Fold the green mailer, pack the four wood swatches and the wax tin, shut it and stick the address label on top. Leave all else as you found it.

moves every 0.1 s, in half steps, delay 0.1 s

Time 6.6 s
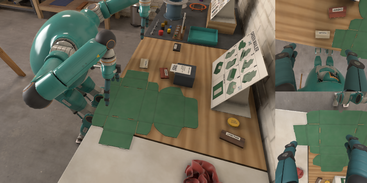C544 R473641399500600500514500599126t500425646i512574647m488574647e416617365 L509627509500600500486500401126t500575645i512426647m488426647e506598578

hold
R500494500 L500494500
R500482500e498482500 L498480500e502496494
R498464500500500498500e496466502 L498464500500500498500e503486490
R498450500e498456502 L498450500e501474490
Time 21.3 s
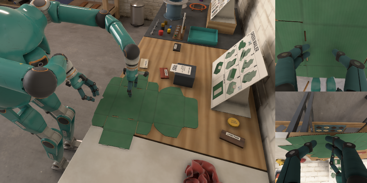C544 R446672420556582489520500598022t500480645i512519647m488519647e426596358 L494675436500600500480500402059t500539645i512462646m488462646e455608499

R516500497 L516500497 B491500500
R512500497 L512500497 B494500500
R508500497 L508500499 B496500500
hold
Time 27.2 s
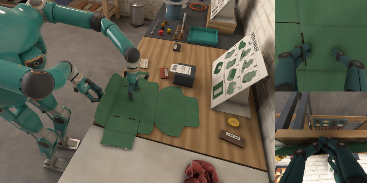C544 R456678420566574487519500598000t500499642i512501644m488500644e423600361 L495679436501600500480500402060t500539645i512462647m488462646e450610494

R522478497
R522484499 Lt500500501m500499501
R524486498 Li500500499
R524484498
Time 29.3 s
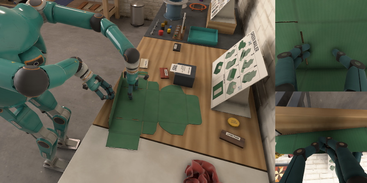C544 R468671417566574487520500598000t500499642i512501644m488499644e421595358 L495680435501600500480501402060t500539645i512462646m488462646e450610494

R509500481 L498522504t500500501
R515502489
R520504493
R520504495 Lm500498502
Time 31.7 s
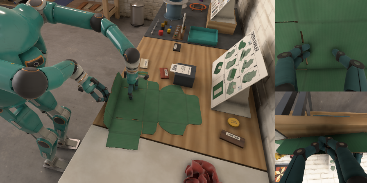C544 R463673415566574487520500598000t500499642i512501644m488499644e421595357 L495680435501600500480500402060t500539646i512462646m488462646e450610494

hold
hold
R494506502
R484512501
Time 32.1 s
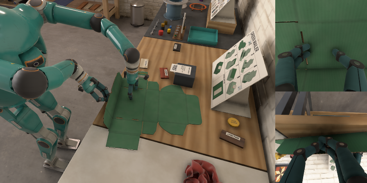C544 R463673415566574487520500598000t500499642i512501644m488500644e421595357 L495680435501600500480501402060t500539646i512462647m488462647e450610494

R478518503
R478520505
R480518505
R484516501 Lm500498501
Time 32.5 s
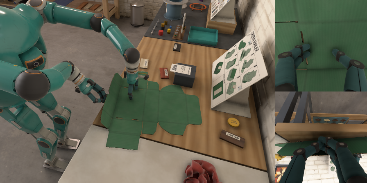C544 R458676416566574487520500598000t500499642i512501644m488499644e421598358 L495680435501600501480501402060t500539646i512462647m488462647e450610494

R492510499 Lt500500499
hold
hold
Li500498500
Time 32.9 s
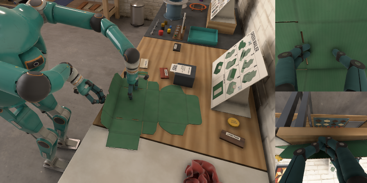C544 R456678416566574487520500598000t500499642i512501644m488499644e421600358 L495680435501600501480501402060t500539645i512462647m488462647e450610494

hold
R504502500 Lt500499501
hold
R504502500
hold
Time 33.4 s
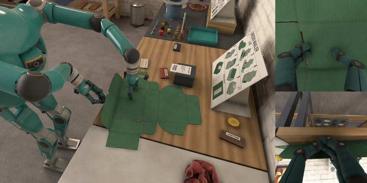C544 R457678416566574487520500598000t500499642i512501644m488499644e421600358 L495680435501600501480501402060t500539645i512462646m488462646e450610494

hold
L500514502
L500506502
L500498502
L502490500498498500500
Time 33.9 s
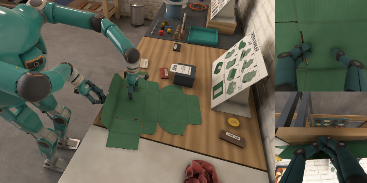C544 R457678416566574487520500598000t500499642i512501644m488499644e422600358 L495680435500600501480501402060t500539646i512461647m488462647e450610494

L518484493498492500500i500501500m500499500
L535486488500486500500t500501500m500501499
L541498485500488500500
R500504500 L541506485m500501499
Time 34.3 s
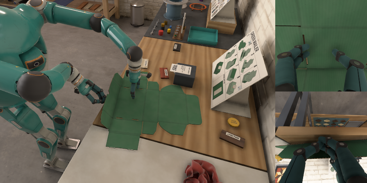C544 R457677416566574487520500598000t500499642i512501644m488499644e421600358 L499677434500600500485500401061t500539646i512461647m488461647e449609490

L533510490
L514514495
R504500500 L502516498
R512496501 L498518500
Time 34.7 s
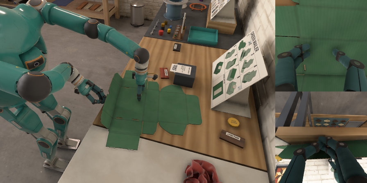C544 R457678416566574487520500598000t500499642i512501644m488499644e422600358 L505678432500600500488500401060t500539646i512462647m488462646e445610476

R520490499 L500518502
R518490497 L500520500
R514492497 L500524500
R512492499
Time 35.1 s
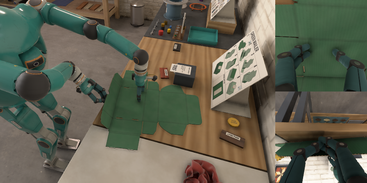C544 R460676416566574487520500598000t500499642i512501644m488499644e421598358 L505680432501600500488500401060t500539646i512462646m488462646e444611475

R516490497 Lm500500501
R522488495
R526488496e498482500
R528490498 Li500501501e493512487
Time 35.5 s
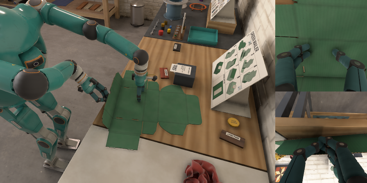C544 R463674416566574487520500598000t500499642i512501644m488500644e421597357 L505680432501600500488500401060t500539645i512462646m488462646e444611474

R530490498 Le496512494
R530494496 Le500512500
R530496494 Le500512502
R532500494 Lm500500501e500512502
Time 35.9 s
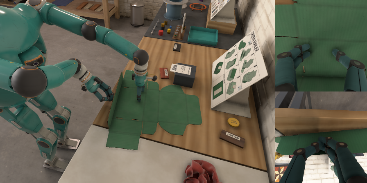C544 R468672415566574487520500598000t500499642i512501644m488500644e421594357 L505680432501600500488500401060t500539645i512462646m488462646e443611473

R534502494 Li500501501e500512502
R534502494 Lm500500502e500510500
R534502494 Le500510500
R534504496 Le500512502
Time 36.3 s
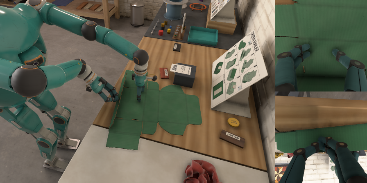C544 R474671414566574487520500598000t500499642i512501644m488499644e421594357 L505680432501600500488500401060t500539645i512462646m488462646e443611472

R532506496 Le502512504
R530506494 Le502512504
R528506494 Lt500499500e502512504
R524506496 Le502512504
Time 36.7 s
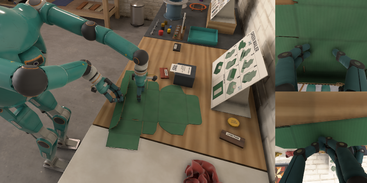C544 R480672413566574487520500598000t500499642i512501644m488499644e421594358 L505680432501600501488501401060t500540645i512462647m488462647e443611472

R520506495 Lm500499501e502512504
R518506495 Le502512504
Le502512504
Le502512504
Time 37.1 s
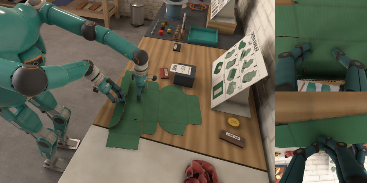C544 R482672413565575487519500598000t500499642i512500643m488499644e421594358 L505680432501600501488501401060t500540645i512462647m488463647e443611472

Le502512504
Lm500498501e502512506
Le502512506
Lt500499501e502512504
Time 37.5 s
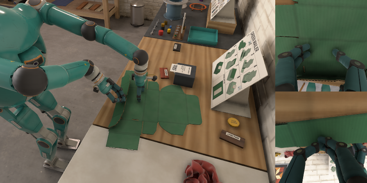C544 R482672413565575487519500598000t500500642i512499643m488499644e421594358 L505680432501600501488501401060t500539645i512462647m488462647e443611472

Le502510504
Le502510504
Le502512504
Lt500499500e502512504
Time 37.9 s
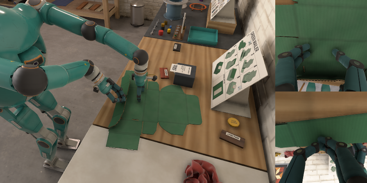C544 R482671413565574487519500598000t500500642i512499643m488499644e421594358 L505680432501600500488500401060t500539646i512462647m488462647e443611472

Le502512502
Lm500498501e500512502
Le500512502
R514508497 Li500501500e502512504
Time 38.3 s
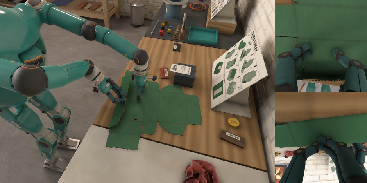C544 R482671413565574487519500598000t500500642i512499643m488499644e421594358 L505680432501600500488501401060t500539646i512462647m488462647e443611472

R518510497 Le502512504
R522512497 Le502512502
R522514497 Le500510502
R522514495 Le502510504
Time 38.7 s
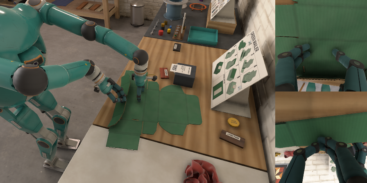C544 R483672413565575487520500598000t500500641i512498643m488499644e421594359 L505680432501600500488501401060t500539646i512462647m488462647e443611472

R520514495 Le502512504
Rt500519488 Le502512504
Ri500486493 Le502510504
Li500500499e502510504
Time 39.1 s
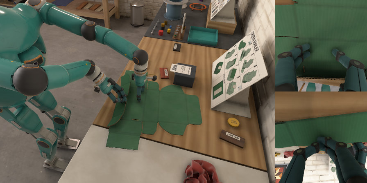C544 R483672413565575487520500598000t500500641i512498642m488499644e421594359 L505680432501600500488501401060t500539646i512462647m488462647e443611472

Lt500500499e502512504
Le502512502
hold
Lt500499500i500500501m500497501
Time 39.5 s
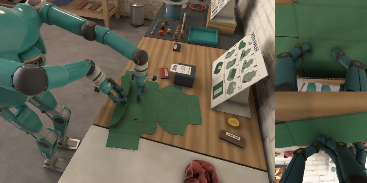C544 R483672413565575487520500598000t500500641i512498642m488499644e422594359 L505680432501600501487501401060t500539645i512462646m488462646e443611472

R514512497
R502508498
R484506501
R464506504i500486492
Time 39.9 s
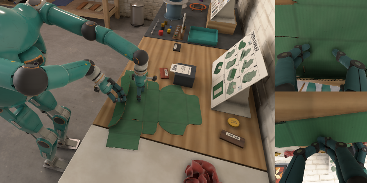C544 R483671413566574487520500598000t500500641i512498643m488499644e421594359 L505680432501600501487501401060t500539645i512462646m488462646e443611473

R448504505 Lt500499501
R448500505i500485491 Lm500497502
R452502505
R458506505e502500500 Lt500500501
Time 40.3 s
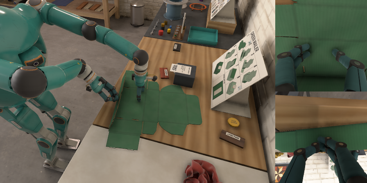C544 R472671414566574487520500598000t500500642i512499644m488499644e421594357 L505680432501600500487501401060t500538645i512461647m488462646e443611473

R462512505e502502504 Le500512500
R468516506 Li500502500e494512494
R476514502 Le496510496
R488512501 Lt500501500m500498501e500512502
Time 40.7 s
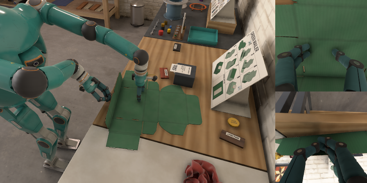C544 R464673416566574487520500598000t500500642i512499644m488499644e421595357 L505680432501600500487500401060t500538646i512461647m488462647e443611472

Li500502500e502512504
Le502512504
Lt500501500e500512502
Le500512502
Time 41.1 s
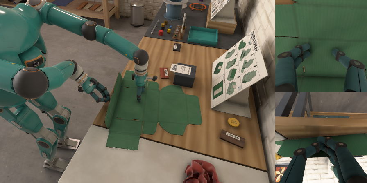C544 R463674416566574487520500598000t500500642i512499644m488499644e421596357 L505680432501600500487501401060t500539646i512462647m488462647e443611472

Le500512502
Le502514504
R501504488 Le502512504
R497506460500498502500 Le502512504
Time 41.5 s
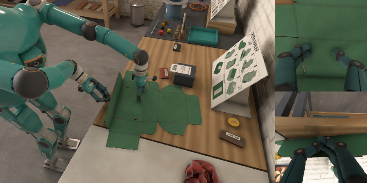C544 R463674416566574487520500598000t500500642i512499644m488499644e421596357 L505680432501600501487501401060t500539645i512462647m488462646e443611472

R494508435502496504500 Le500512502
R493506425502494506500 Le500512502
R493504425502494506500 Le502512504
R495502427500494506500 Le502512504
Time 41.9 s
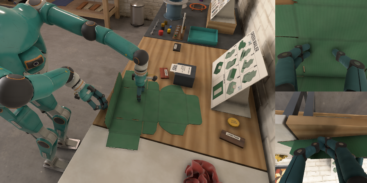C544 R461675402564576489516500599000t500500642i512499644m488499644e415594346 L505680432501600501487501401060t500539645i512462647m488462646e443611472

R495502425500496506500 Le502512502
R495504427502496504500
R500506438502496504500
R515502461
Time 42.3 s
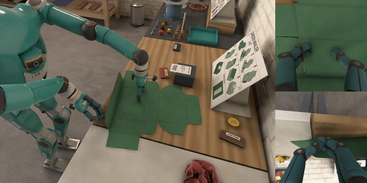C544 R459675387562578492513500599000t500500642i512499644m488499644e403590333 L505680432501600501487501401060t500539645i512462647m488462646e443611473

R529498480502494502500
R533498488506482504500
R529498488510472507500 Li500500501
R529498490511468509500 Lt500501501m500497502
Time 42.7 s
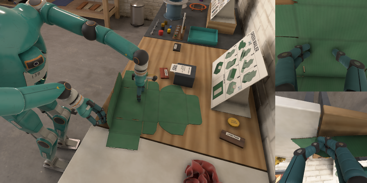C544 R464675383560580500504497600000t500500642i512499644m488499644e398588329 L505680432501600501487501401060t500539645i512462646m488462646e443611473

R530498496509468511500
R532496498509468511500e505462514
R530496502507470511500e516456525 Lm500497501e500514500
R526496502505476508500e522458532
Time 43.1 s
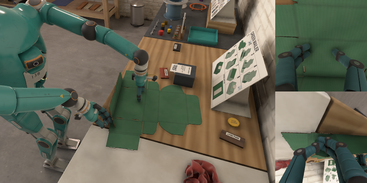C544 R469674382552583519481489598000t500500642i512499644m488499644e396582328 L505680432501600501487501401060t500539646i512462647m488462647e443611472

R520498503505478508500e520468529 Lt500502500
R522496503504480506500 Li500500499
R524496506502478506500
R521498509501476510500
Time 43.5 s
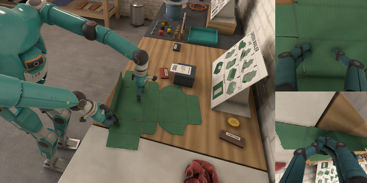C544 R474673382544585529466485593000t500500642i512499644m488499644e400575334 L505680432501600501487501401060t500539646i512462647m488462647e444611473

R519498513505472510500
R519498515507470511500
R517498517505470508500
R517496521505468508500
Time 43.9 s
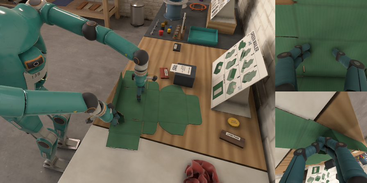C544 R477672385530586540449479584000t500500642i512499644m488499644e401585332 L505680432501600500487501401060t500539645i512462646m488462646e444611473

R515498521505468508500
R513500521503470508500e528524526 Lt500503500
R509500523501470510500
R506498526501470510500
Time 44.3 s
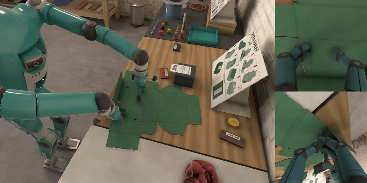C544 R479671390515586548433473569000t500500642i512499644m488499644e406592335 L505680432501600500487501401060t500539645i512462646m488462646e444611473

R504500526501470510500
R504500524501470510500
R502500524499470510500
R501502522497472510500 Lt500502501
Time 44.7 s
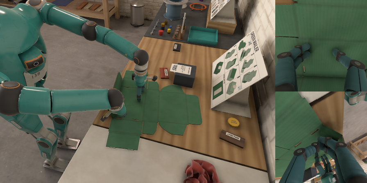C544 R479670395497586551422466552000t500500642i512499644m488499644e412597343 L505680432501600501488501401060t500539645i512462646m488462646e443611473

R501500522497476508500
R501502520498480506500
R499502516498482506500
R499502514498484506500
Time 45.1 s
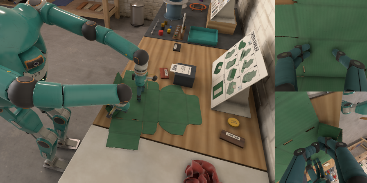C544 R478670400483586548415463538000t500500642i512499644m488499644e418600352 L505680432501600500488500401060t500539645i512462646m488462646e443611473

hold
hold
R502502500500500500500
hold
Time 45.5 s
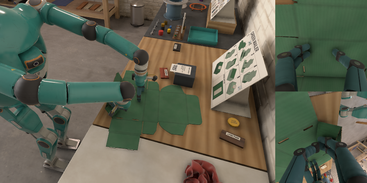C544 R478670401479586546414461534000t500500642i512499644m488499644e420601356 L505680432501600500488500401060t500539646i512462646m488462646e443611473

hold
R507504490502510498500e493490484
R509506479502522494500
R508504472503528492500 Lm500497502
R506502476503526492500
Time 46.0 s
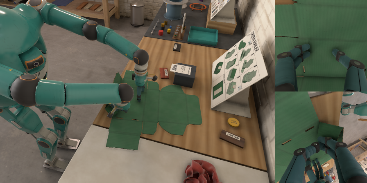C544 R479670399485586548416463540000t500500642i512499644m488499644e419600352 L505680432501600500487500401060t500539646i512462646m488462646e444611474

R503504478501524492500
R501504480501524492500
R500504474501526492500
R498504466499528492500
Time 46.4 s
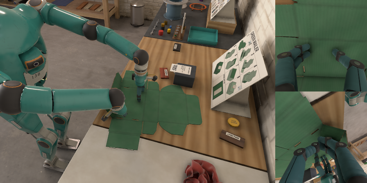C544 R479670395500586550423468555000t500500642i512499644m488499644e413597342 L505680432501600500488500401060t500539646i512462646m488462646e444611474

R494504464500520494500
R494502468e479490479
R498496468 Lm500496502
R506484468
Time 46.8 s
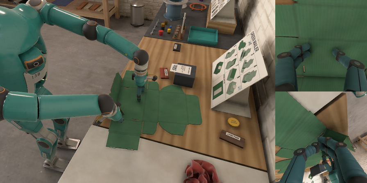C544 R478671387510586550430471565000t500500642i512499644m488499644e406595335 L505680432501600500488500401060t500539646i512462646m488462647e444611474

R508480468
R508476470
R507482478
R505492490
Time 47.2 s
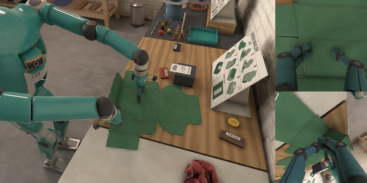C544 R479666381510586550430471565000t500500642i512499644m488499644e404593333 L505680432501600501488501401060t500539646i512462646m488462647e444611473

hold
hold
R508494499496512506500 L500514502t500502500
R514484497491522511500 L500502502
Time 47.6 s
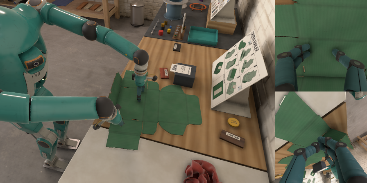C544 R479665379510586550430471565000t500500642i512499644m488499644e404593333 L505680432501600501488501401060t500539646i512462646m488462647e444611473

R516478497491526515500 L500494504m500496501
R512478495491526515500 L498486504t500499500
R510480497491524513500e513472521 L490486501498500494500m500501499
R508486497491522511500 L480492499501500486500m500503499
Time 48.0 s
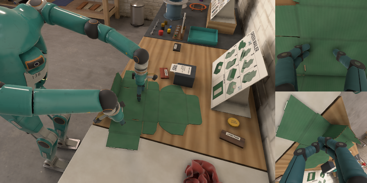C544 R482661378510590543446469578000t500500642i512499644m488499644e406588336 L505678432501600500488500401063t500541646i512462646m488459648e446610477

R510486497493520512500 L474500500501500482500m500503499
R512484497493522514500 L470498498501502480500e514484561
R514484499491526513500 L466498498501502478500e509480553
R516492505491530511500 L464496498501500478500
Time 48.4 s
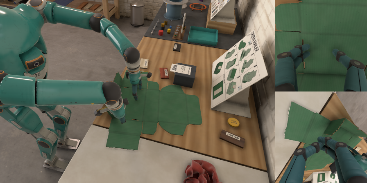C544 R484657377508593536462469587000t500500642i512499644m488499644e409584340 L500677432513599501487503401061t500540646i512462646m488461647e450608492

R518498507489534509500 L464496498501500478500
R515504509489536507500 L466498498501502478500
R517500509491534507500 L466496498499502478500
R515502509491534507500 L466496500499502478500
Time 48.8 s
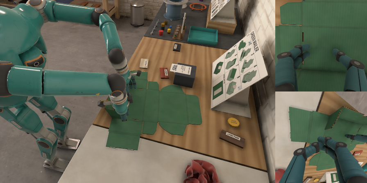C544 R488656378509596527487474596000t500500642i512499644m488499644e412581346 L493675432531595502487506401061t500540646i512462646m488462647e451604500

R517502509489534507500e518488535 L470498500501500480500
R517502511491534507500e519490539
R517502511491534507500e519496539
R517502509491534507500e519498539
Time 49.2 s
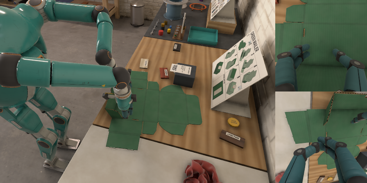C544 R492656380509598519513480597000t500500642i512499644m488499644e416579353 L488674432543590502488508401061t500540646i512462646m488462647e451603502

R515504509489534509500 L498504500
R517500511489534509500 L498500500500502500500
R519496511491534507500
R517502509491534507500 L500502500
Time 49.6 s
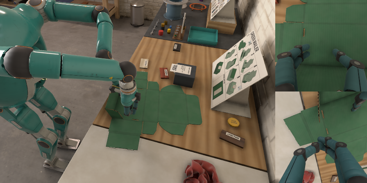C544 R495656382506599510539489591000t500500642i512499644m488499644e420579362 L488674432543590501488508401061t500540646i512462646m488462647e451603502

R517502509489534507500
R517500511489534507500
R515500509491530507500
R508502505496516504500
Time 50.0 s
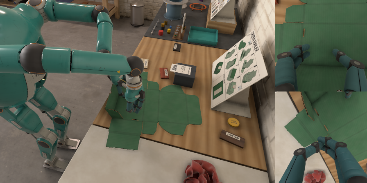C544 R499656384502600502561497579000t500500642i512499644m488499644e425584373 L488674432543590501487508401061t500540646i512462646m488462647e451603502

hold
hold
hold
hold
